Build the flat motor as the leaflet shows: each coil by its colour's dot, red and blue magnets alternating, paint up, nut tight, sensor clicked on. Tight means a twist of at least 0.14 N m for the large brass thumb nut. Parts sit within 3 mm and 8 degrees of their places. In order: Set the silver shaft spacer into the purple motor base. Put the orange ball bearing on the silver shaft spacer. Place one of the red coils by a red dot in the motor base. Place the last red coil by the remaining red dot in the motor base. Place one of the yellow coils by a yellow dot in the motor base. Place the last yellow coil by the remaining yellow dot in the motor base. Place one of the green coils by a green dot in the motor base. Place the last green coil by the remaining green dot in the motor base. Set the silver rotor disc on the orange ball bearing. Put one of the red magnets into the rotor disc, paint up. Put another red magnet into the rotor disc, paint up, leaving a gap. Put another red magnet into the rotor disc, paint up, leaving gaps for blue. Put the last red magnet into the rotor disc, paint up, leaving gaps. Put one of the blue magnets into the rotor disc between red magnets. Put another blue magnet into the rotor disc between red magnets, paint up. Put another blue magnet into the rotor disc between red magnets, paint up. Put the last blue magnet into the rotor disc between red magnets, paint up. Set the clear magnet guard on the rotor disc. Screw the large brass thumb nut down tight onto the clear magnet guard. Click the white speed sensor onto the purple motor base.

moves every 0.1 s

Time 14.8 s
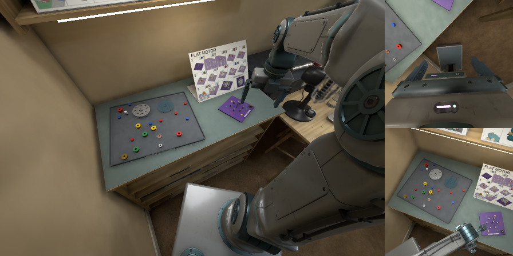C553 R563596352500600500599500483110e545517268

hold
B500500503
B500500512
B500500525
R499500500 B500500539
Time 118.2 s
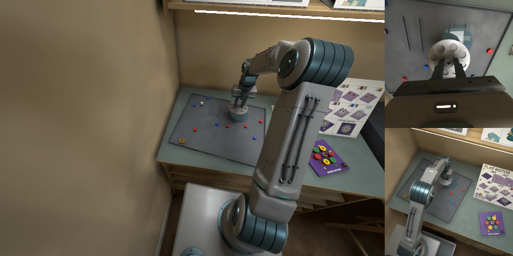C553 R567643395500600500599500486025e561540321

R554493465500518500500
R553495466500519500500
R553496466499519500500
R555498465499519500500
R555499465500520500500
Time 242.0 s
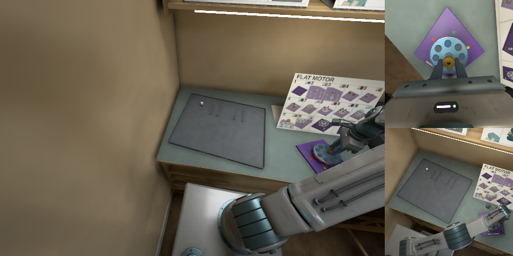C553 R664652333500600500548500588029e609546283

hold
R500500500500508500500
R500500500500521500500
R500500500500537500500
R500501500500550500500
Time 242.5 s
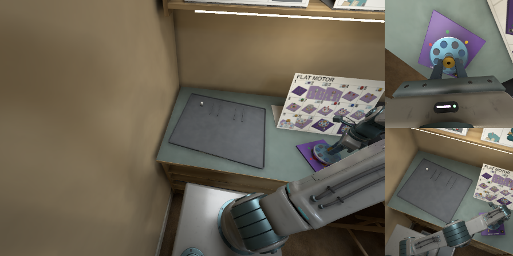C553 R663652333500600500577500564029e607545285

R500501501500557500500
R500501501500559500500
R500501501500560500500
R500501501500560500500e492499513
R500501501500560500500
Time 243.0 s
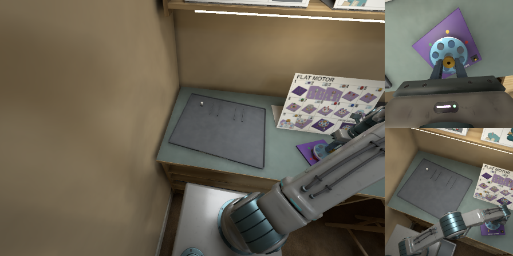C553 R663652332500600500597500474029e602544293

R501501501500560500500
R501501501500560500500
R501501501500560499500
R501501500500560499500
R502501500500560500500
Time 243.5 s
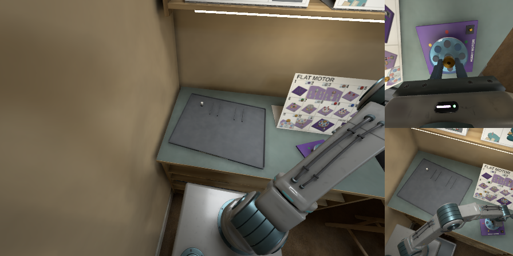C553 R663652333500600500513500401029e597544301

R502501500500560500500
R502501500500560500500
R502501500499560499500
R502501500499560499500
R501501499500560500500
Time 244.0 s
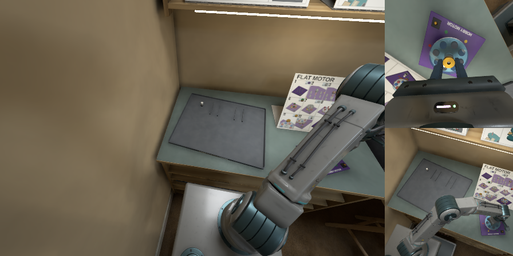C553 R663652333500600500419500441029e593546310

R501501499500560500500
R501501499500560500500
R501501499499560500500
R501501499499560500500
R500501499499560500500
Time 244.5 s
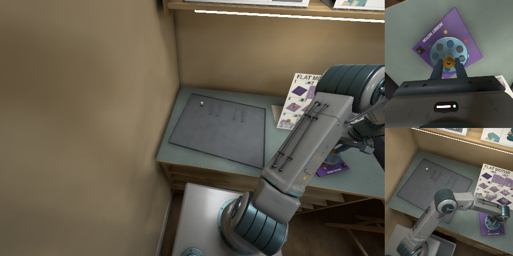C553 R663652333499600500410499543029e588551318

R500501499499555500500
R500501499499546500500
R500501499500531500500
R500501499500515500500
hold
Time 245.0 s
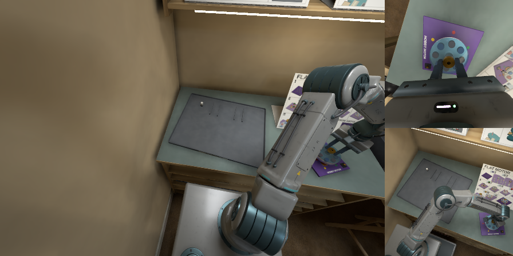C553 R663652333500600500448499586029e585554324

hold
R500501499499500500515
R500501499499500500511
hold
hold
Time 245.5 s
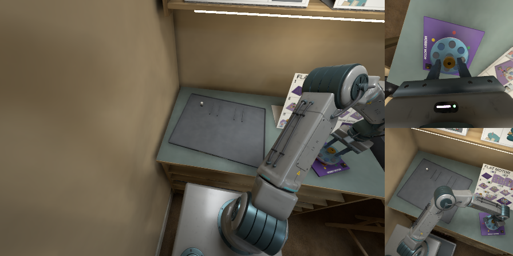C553 R663652333500600500449500586040e585555324

R500499500500497500500
R500499500500483500500
R500500500500466500500
R500500500500452500500
R500500500500444500500
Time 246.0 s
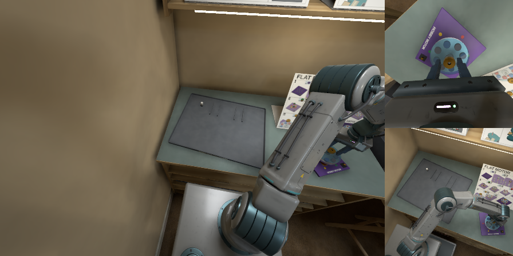C553 R663652333500600499418500557040e587552321

R500500500500441500500
R500499500500440500500
R500499500500439501500
R500499500500439501500
R500500500501440500500
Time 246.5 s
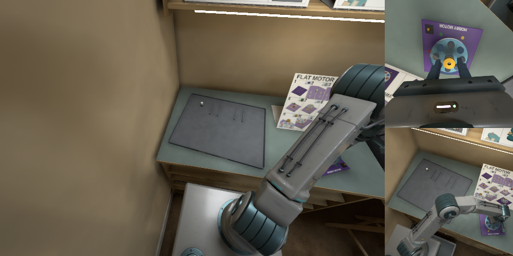C553 R663652333500600499411499455040e591548312

R500500500501440500500
R500500499500440500500
R500500500500440500500
R500500500500440500500
R500500500500439500500
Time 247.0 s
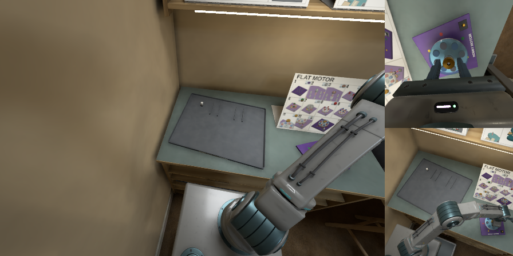C553 R663652333500600500508500400040e596545303

R500500500500439500500
R499500500500440500500
R499500500500440500500
R500500500500440500500
R501500500500440500500
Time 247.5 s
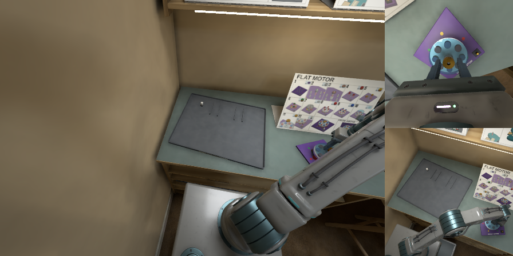C553 R663652333500600500592500461040e601544295

R500500500500440500500
R500500501500439500500
R500500500500439500500e512502481
R500500500500440500500
R500499499500443500500
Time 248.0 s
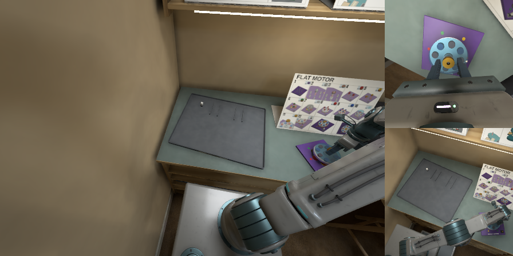C553 R663653333500600500578500563040e607545286

R500500500500455500500
R500500500500471500484
R500500500500486500500
hold
hold
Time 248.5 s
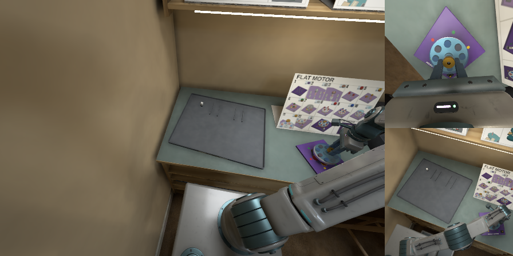C553 R664653333500600500550500587029e609546283

R500500501500503500500
R500500501500514500500
R500500500500529500500
R500500500500544500500
R500500500500555500500
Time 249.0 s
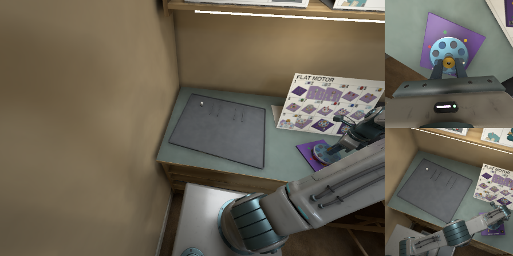C553 R663653333500600500584500554029e607545285

R500500500500559500500
R500500500500560500500
R500500500500560500500
R500500501500560500500
R500500501500560500500
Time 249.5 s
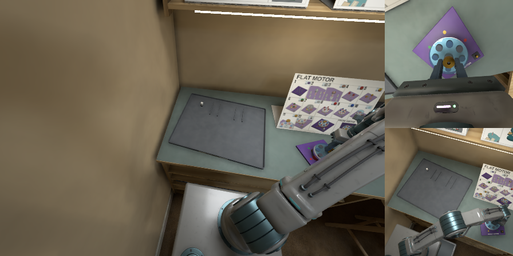C553 R663653332500600500593500462029e602544294

R501500501500560500500
R501500500499560500500
R501500500500560500500
R501500500500560499500
R501500500500560499500
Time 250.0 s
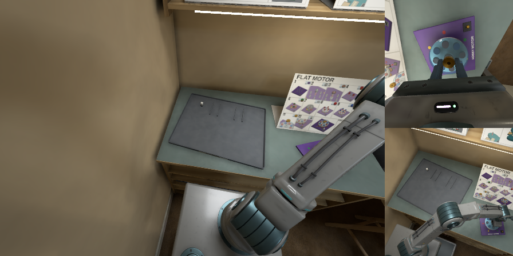C553 R663653333500600500500500400029e597544302

R501500500500560500500
R501500499500560500500
R501500499500560500500
R501500499499560500500
R501500499499560500500e492506514
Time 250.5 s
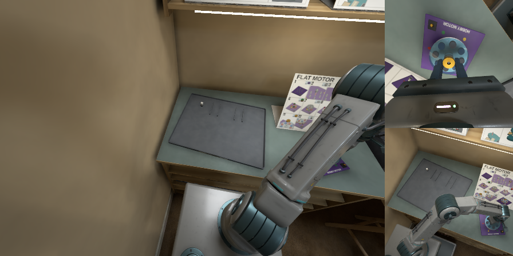C553 R663653333500600500418500443029e592547311

R501500498500560500500
R501500498500560500500
R501500499499560500500
R500500500499560500500
R501500500499559500500
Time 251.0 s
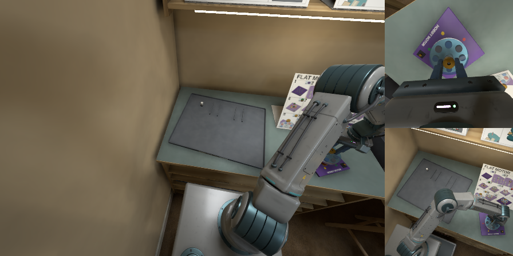C553 R663653333499600500416499554028e588551319

R501500500500551500500
R501500500500539499500
R501500500500522499500
hold
R501500499500501500500
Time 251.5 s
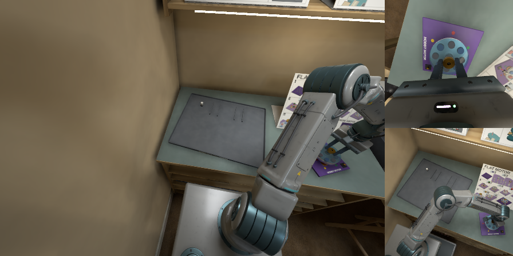C553 R663653333499600500450499587028e585554324

hold
hold
R500500500500500500515
R500500500500500500512
hold
hold
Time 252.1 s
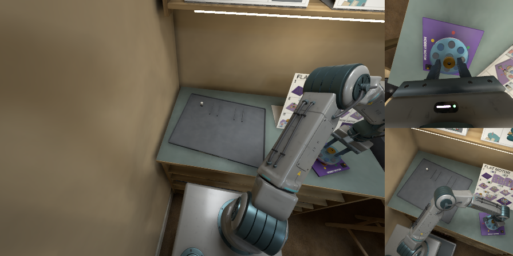C553 R663653333499600500451499587040e585554324

R500500500499496500500
R500500499500482500500
R500501499500466500500
R501500499500452500500
R500500500500444500500
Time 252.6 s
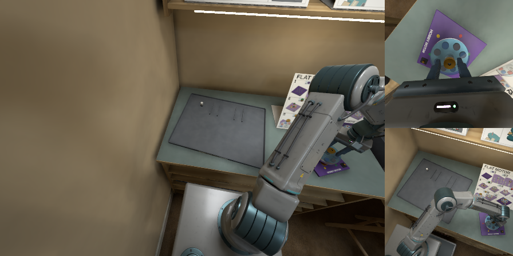C553 R663653333500600500425500566040e587552321

R500499500500440500500
R500499500500440500500
R500499500500440500500
R500500500500439500500
R500500500500439500500
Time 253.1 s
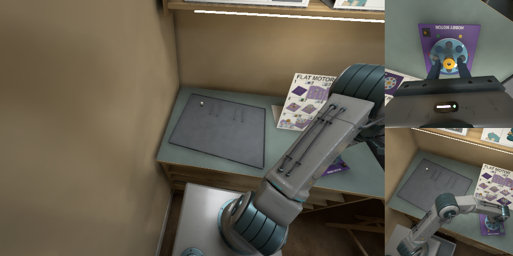C553 R663653333500600499410500456040e591547312

R500500500500440500500
R500500500500440501500
R500500500500439501500
R500500500500439500500
R500500501501440500500
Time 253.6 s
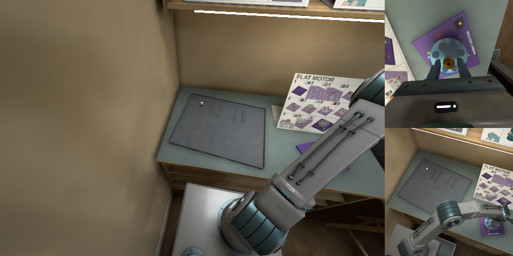C553 R663653333500600499497499400040e596545303

R499500500500440500500
R500500500500439500500
R500500500500439500500
R500500500500440500500
R500500499500440500500
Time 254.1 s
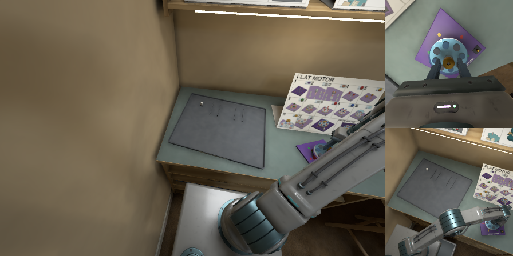C553 R663653333501600500587500451040e601544295

R500500500500439500500
R500500500500439500500
R500500500500439500500
R499499500500440500500
R500499500500442500500
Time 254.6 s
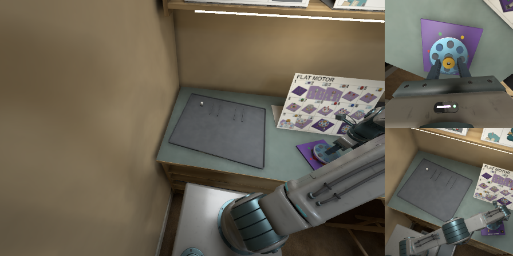C553 R663653333500600500584500554040e606545286

R500500500500455500500
R500501500500471500478
R499500500500486500500
R499500500
hold
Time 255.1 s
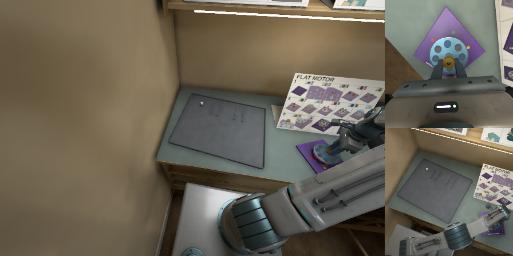C553 R663653333500600500550500587028e609546283

hold
hold
R500500500500514500500
R500500500500529500500
R500500500500543500500
R500500500500552500500
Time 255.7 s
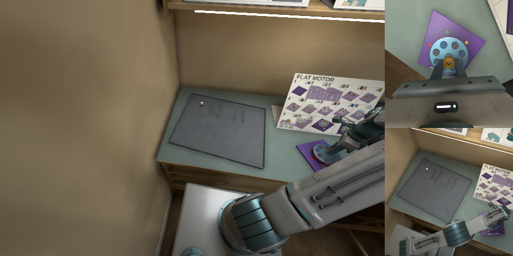C553 R663653333500600500577500564028e607545286

R500500500500556500500
R500500500500557500500
R500500500500557500500
R500500501500557500500
R500500501500557500500
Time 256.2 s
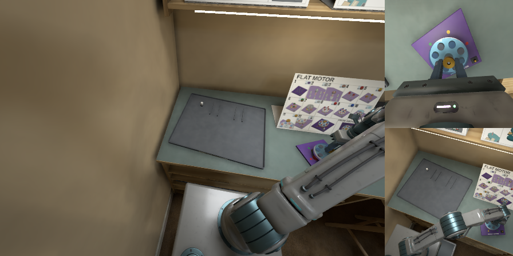C553 R663653333500600500595500468028e602544294

R501500501500557500500
R501500501500557500500e493501513
R501500500500557500500
R501500500500557500500
R501500500500557500500
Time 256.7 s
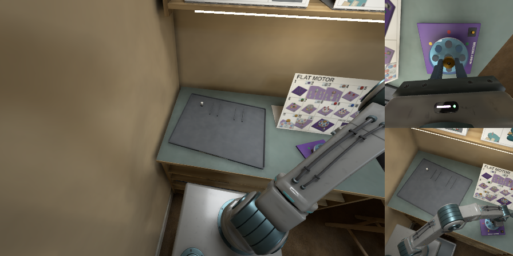C553 R663653333500600500522500403028e598544301

R501500500500557500500
R501500500500557500500
R501500500500557500500
R501500499500557500500
R501500499500557500500
